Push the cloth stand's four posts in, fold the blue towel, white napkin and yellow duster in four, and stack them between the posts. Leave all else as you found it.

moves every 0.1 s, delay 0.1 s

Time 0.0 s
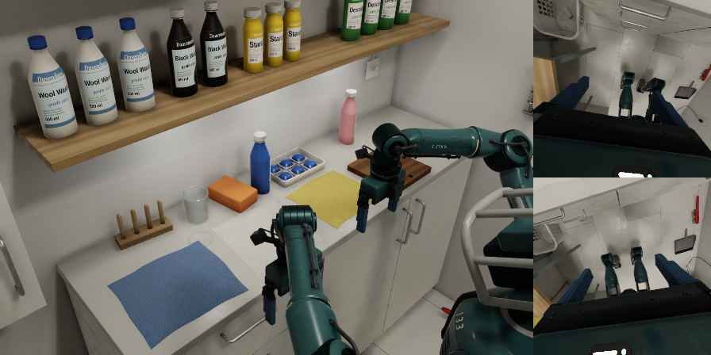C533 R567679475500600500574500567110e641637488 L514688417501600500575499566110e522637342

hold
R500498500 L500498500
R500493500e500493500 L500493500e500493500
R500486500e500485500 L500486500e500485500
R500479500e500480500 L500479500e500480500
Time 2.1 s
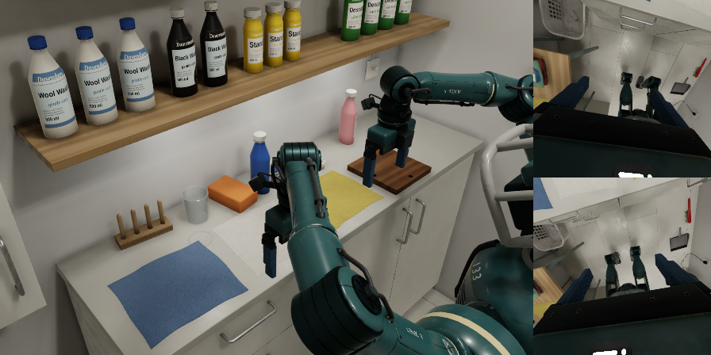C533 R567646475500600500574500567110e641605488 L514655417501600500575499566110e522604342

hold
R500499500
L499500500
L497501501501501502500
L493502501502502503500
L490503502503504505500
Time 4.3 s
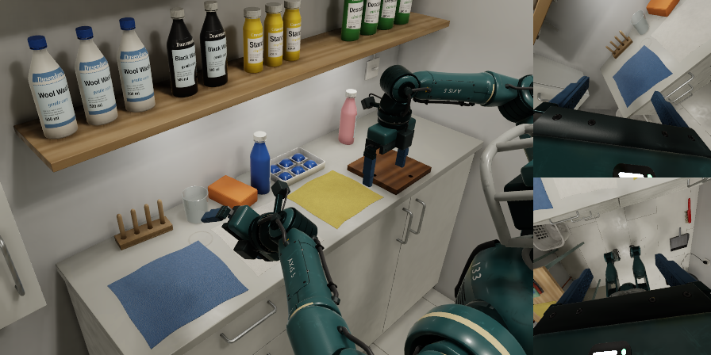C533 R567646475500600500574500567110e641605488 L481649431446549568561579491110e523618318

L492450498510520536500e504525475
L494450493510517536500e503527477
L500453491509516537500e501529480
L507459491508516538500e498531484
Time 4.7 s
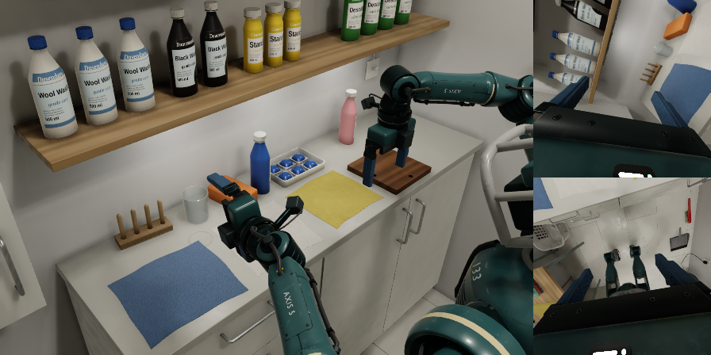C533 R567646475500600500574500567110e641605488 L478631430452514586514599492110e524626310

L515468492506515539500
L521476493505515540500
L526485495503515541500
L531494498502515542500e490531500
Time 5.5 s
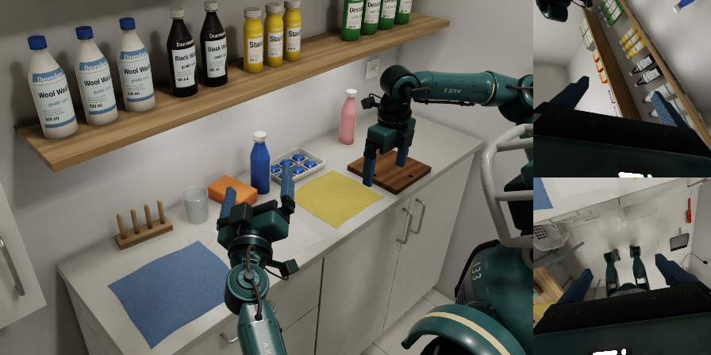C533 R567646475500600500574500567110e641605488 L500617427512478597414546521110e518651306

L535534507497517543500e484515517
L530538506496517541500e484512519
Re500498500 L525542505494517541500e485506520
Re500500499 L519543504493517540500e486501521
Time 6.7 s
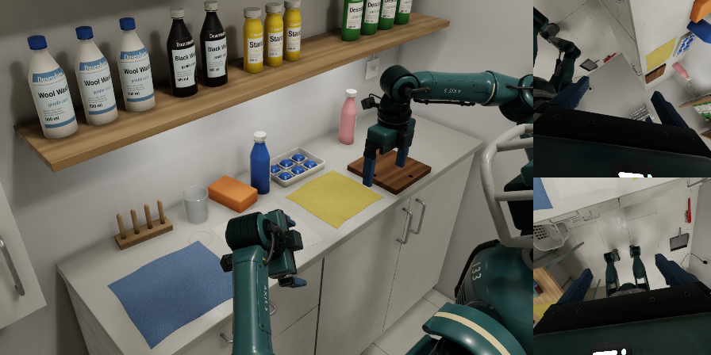C533 R567646475500600500574500567110e641604488 L515664428537576553490446584110e503652330

L475508488487508525500e497486514
L475504488487506522500e499484510
L475500488487505520500e500483509
L478497488488504518500e500487508
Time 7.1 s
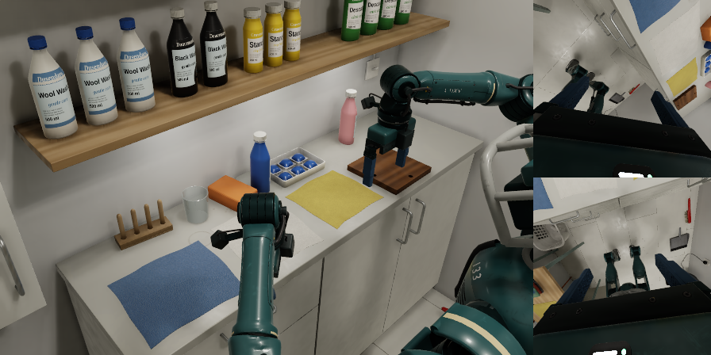C533 R567646475500600500574500567110e641604488 L503668422507595530521469593110e502644336

L480495489489503516500e500489507
L483494489491502514500e501490505
L486493491492502511500e501491504
L489494492493501508500e501492504
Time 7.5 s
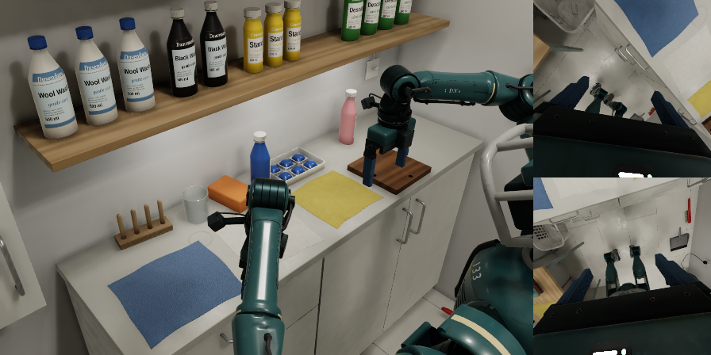C533 R567646475500600500574500567110e641604488 L495666418487598517530488595110e502640338

L491495495495500506500e501494502
L494496496497500504500
L498498498499500502500
hold
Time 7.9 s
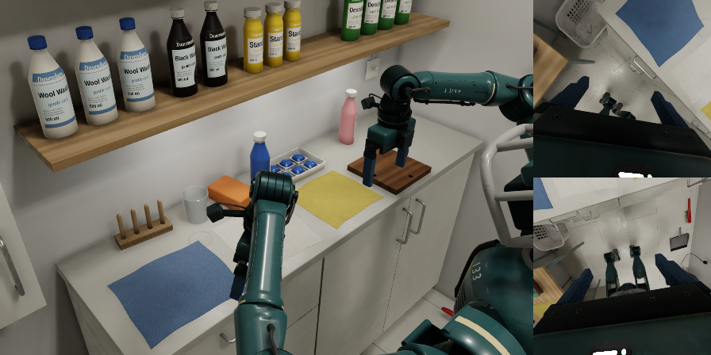C533 R567646475500600500574500567110e641604488 L492664415478597509532498595110e502638340

hold
R506503503501500501497 L497502494500500501496
R514507507502500501490 L494505486500499502485
R525511513503500503500 L489508474500497504500
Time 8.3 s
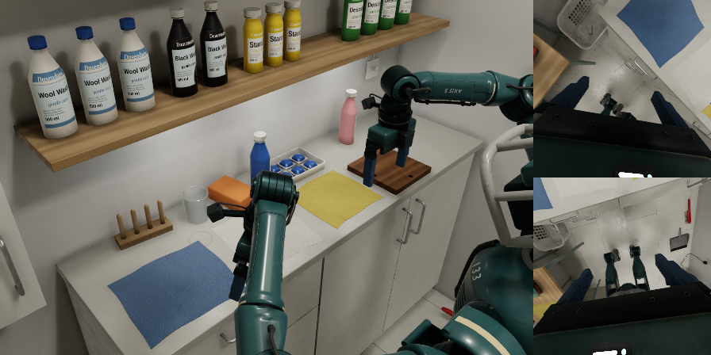C533 R568647476500600500574500567110e642604488 L491664414477597509532499595108e502638339

R535516519504500504491 L484511464501495505484
R543520522505500504500 L481513456501494506500
R545521524505500504491e554517514 L479515453501494507484
R546521524505500505500e556520510 L479515451501494507500
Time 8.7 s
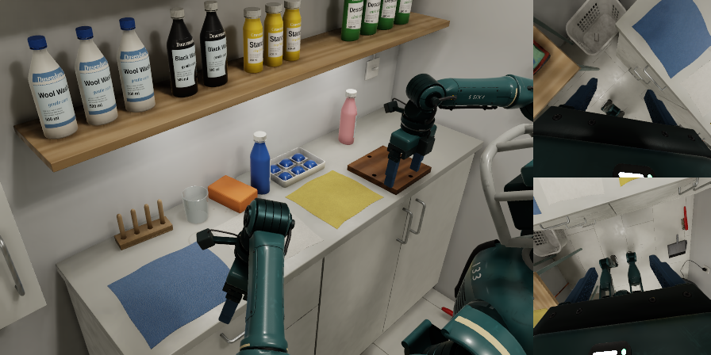C533 R582653483494600506574500567092e659609495 L484668400469595509526499597083e506646326

R546521524505500505491e556526508 L479515451500494507483
R545521524505500504500e553531505 L479514452500494507500
R545522524505500504492e552536501 L479515453501494507484
R545521524506501504500 L479514452501494507500
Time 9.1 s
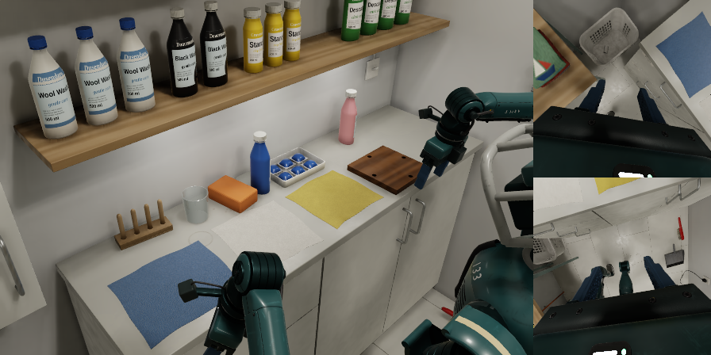C533 R605664495486598515574501567070e690624499 L474676376458590507516500599053e518661306

R545521524506501504492 L479514451500494507486e529527476
R543520522505500504500 L480513455500494507500
R539519521505500503500 L482513460501495506495
R529513516504500502500 L487509470500496505500
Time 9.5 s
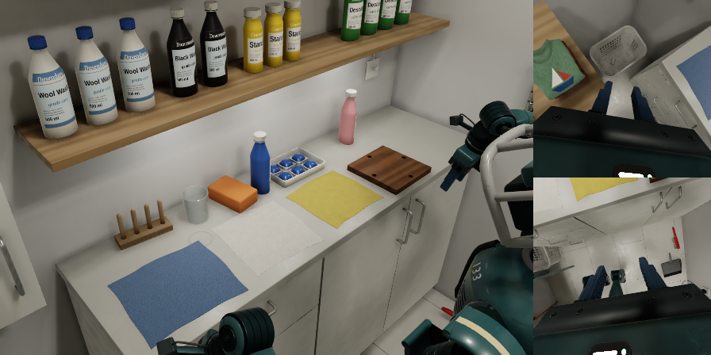C533 R622672504480595522574501567059e706641496 L466681358449586504508500600035e528670298

R519508510502500501500 L491505481500497503500
R508503505 L496502492
R502501502500501500497
hold
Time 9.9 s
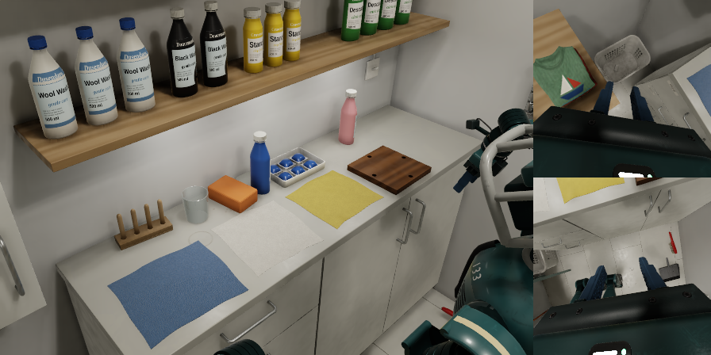C533 R631676509477594525574500567059e713653492 L462684349445584502505500600032e534673295

L500500500
hold
hold
B503499497
B511495488
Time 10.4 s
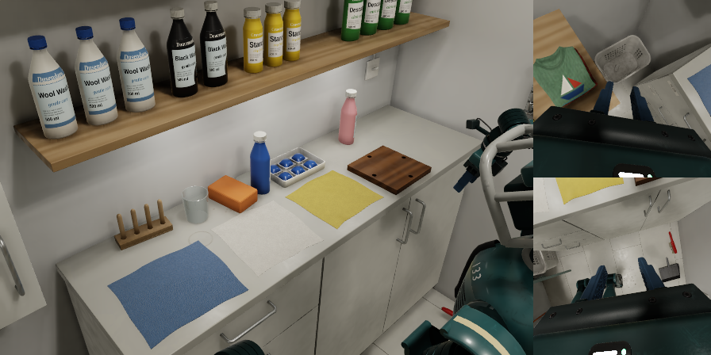C533 R631676509477594525575500566056e713653492 L462684349445584502504500600032e533673295

B522490474
B532485461
B542481450
B549477441
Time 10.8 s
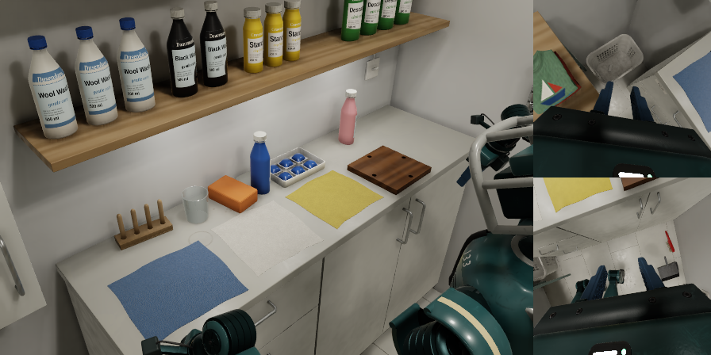C533 R638675519479594527580500559056e720653495 L456684375446584507513500599032e520673320

B555473434
B557471431
B558471430
B556473432
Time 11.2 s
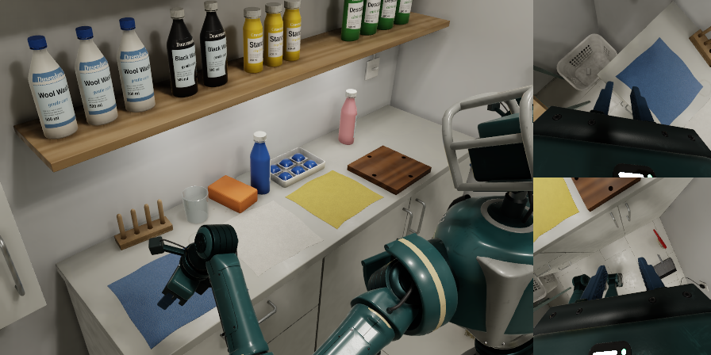C533 R658676540485594531591500542056e734653500 L450684435448584518533500594032e502673370

B551476439
B544479447
B536482456
B527487467
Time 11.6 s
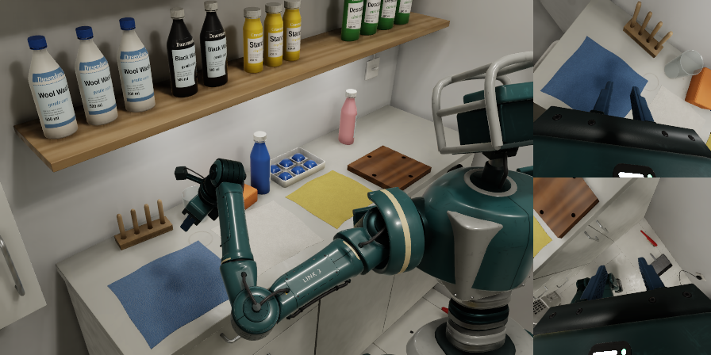C533 R677676554490594533596501527056e743653502 L454684484452584526548500588032e496673404

B516493480
hold
hold
hold
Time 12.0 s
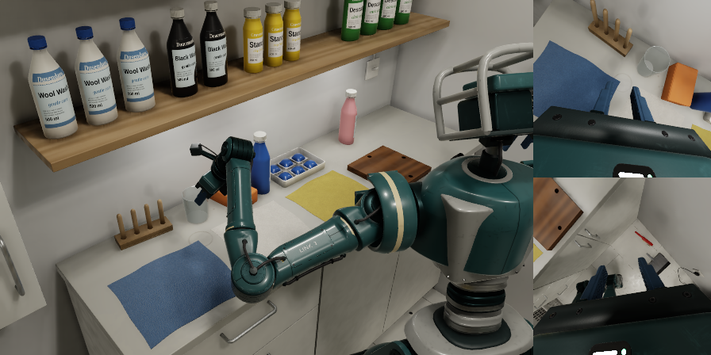C533 R686676558493594533598501520056e748653502 L459684504454584529554501584032e494673421

hold
hold
hold
hold
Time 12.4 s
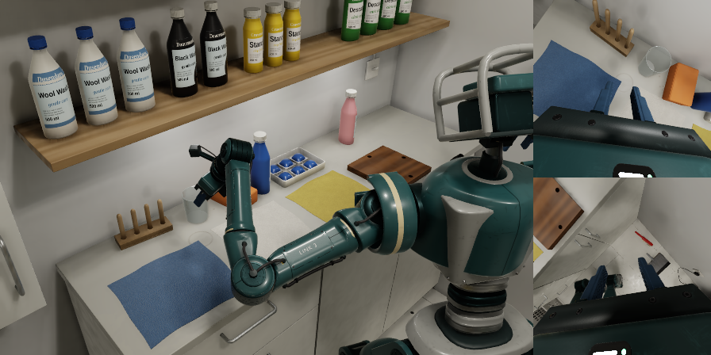C533 R685676558493594533598500520056e748653502 L459684503454584529554500584032e494673420

L495502503
L488505508500501500500
L478510514500502501500
L469513520501503501500
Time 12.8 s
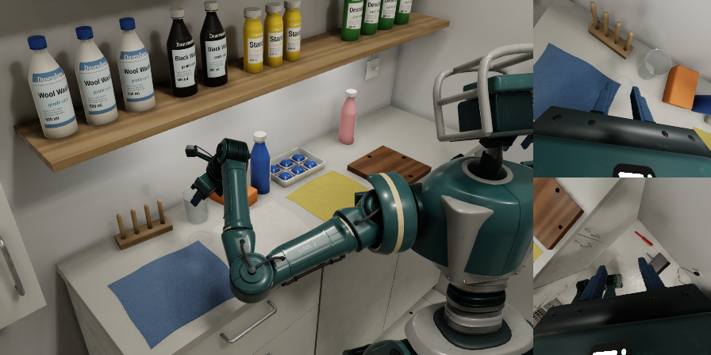C533 R685676558493594533598500520056e748653502 L455685505454584530554500584032e494672421

L461516525501504501500
L458518528501504501500
L459518527501504501500
L464515524501503501500
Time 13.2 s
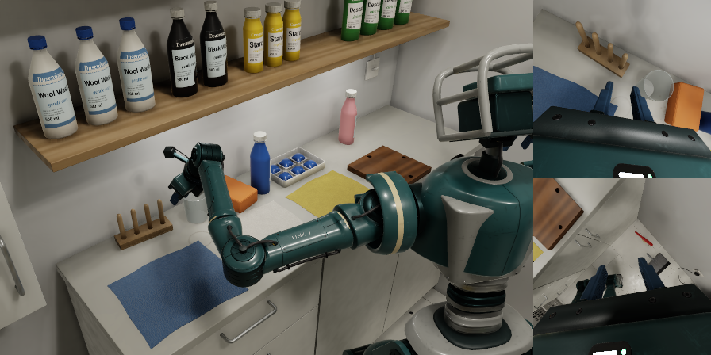C533 R685676558493594533598500520056e748653502 L438693516455583533559500581032e490667428

L474510517501502501500
L484506510501502501500
L493503504
L498501501
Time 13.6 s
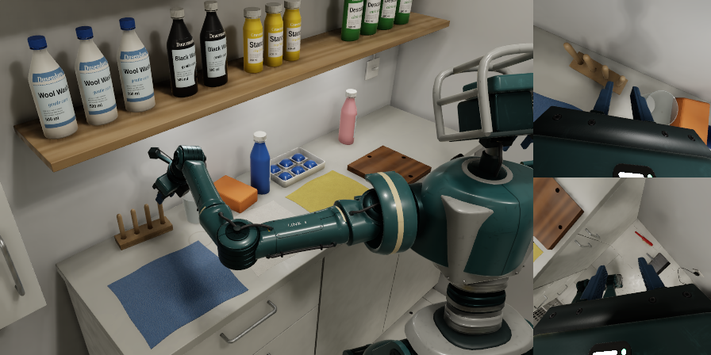C533 R685676558493594533598500520056e748653502 L429697522455582535562500579032e487663436

hold
hold
L498505502
L495511504
L493516506
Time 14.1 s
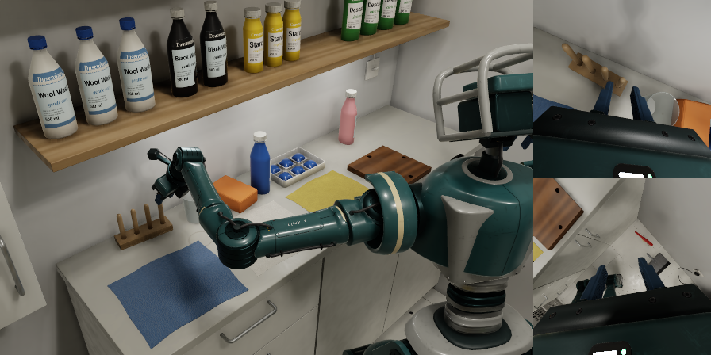C533 R685676558493594533598500520056e748653502 L428699523455582535562500579032e487662437

L492518507
L491518507
L491517507
L492514506
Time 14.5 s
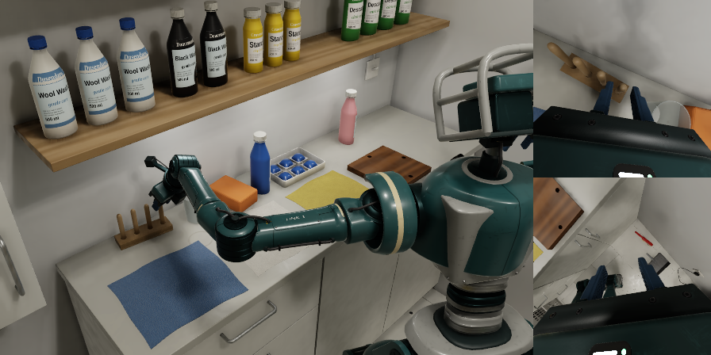C533 R685676558493594533598500520056e748653502 L424706526455582535562500579032e486661440

L494511505
L496506503
hold
L500500500
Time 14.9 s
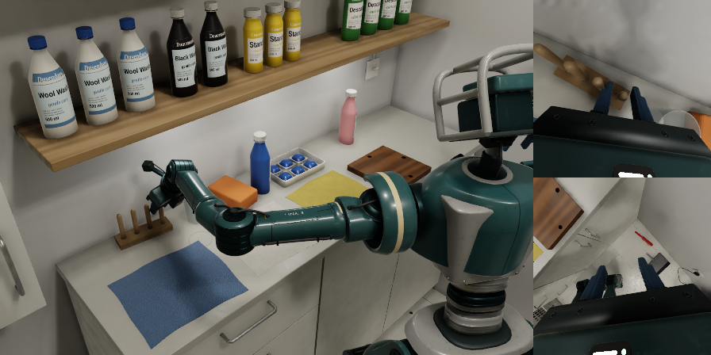C533 R685676558493594533598500520056e748653502 L422710528455582535562500579032e485660443

L500500500500500500469
hold
hold
hold
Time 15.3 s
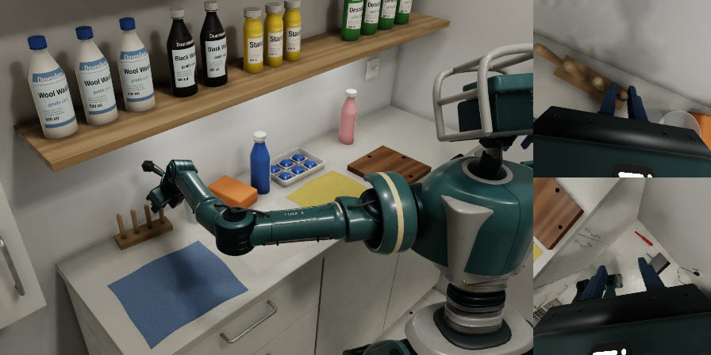C533 R685676558493594533598500520056e748653502 L422710528455582535562500579015e485660444

hold
hold
L501498500
L501491500
L501483500
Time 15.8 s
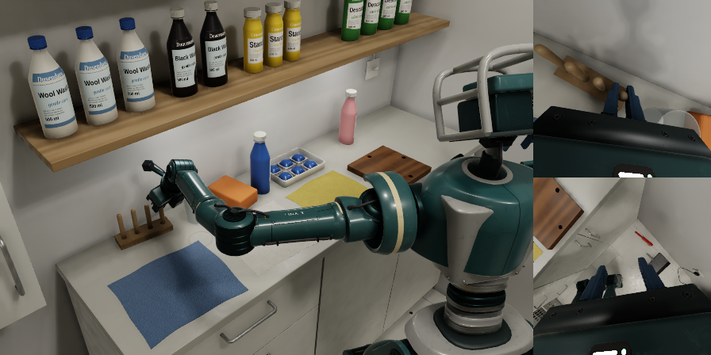C533 R685676558493594533598500520056e748653502 L422710528455582535562500579013e485660443

L506477499500501500500
L515475497500502500500
L532482495500504500500e505509481
L548492495500507500500e507514476
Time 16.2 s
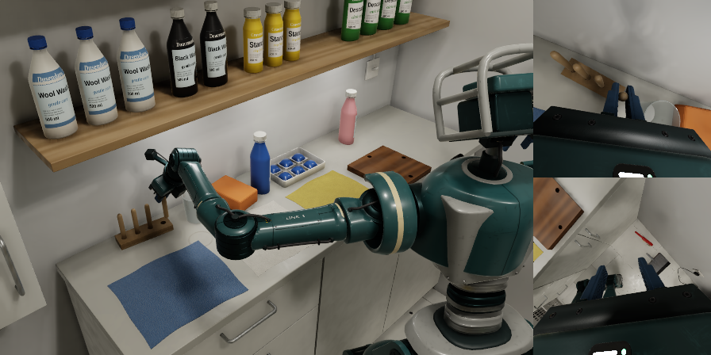C533 R685676558493594533598500520056e748653502 L429699527456582537564500577013e486662439

L554497496500508500500e508516476
L555498497500508500500
L554499502499508500500
L554499508499508499500
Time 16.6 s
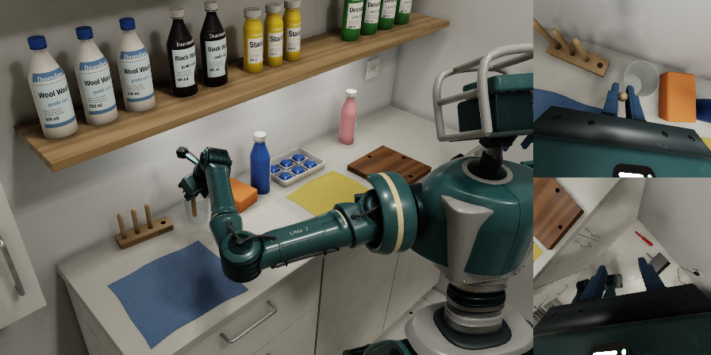C533 R685676558493594533598500520056e748653502 L453698526460582542573501569013e489667430

L552499515500508499500
L551500520500508499500
L549500524500508500500
L549499527500508500500
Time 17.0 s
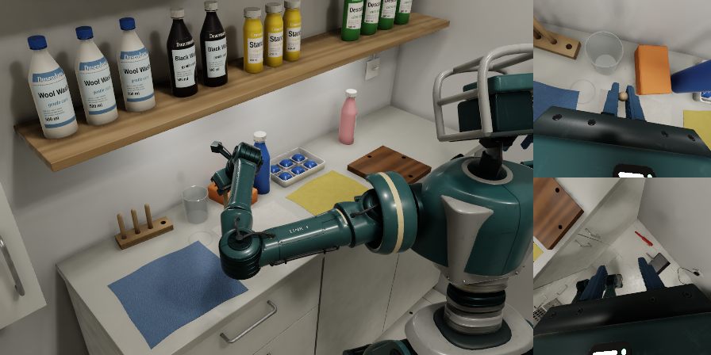C533 R685676558493594533598500520056e748653502 L472697532465582546579500561013e489665432

L548499528500508499500
L549500529500508499500
L549500528500508500500
Re500501500 L548499528500508500500e497481541
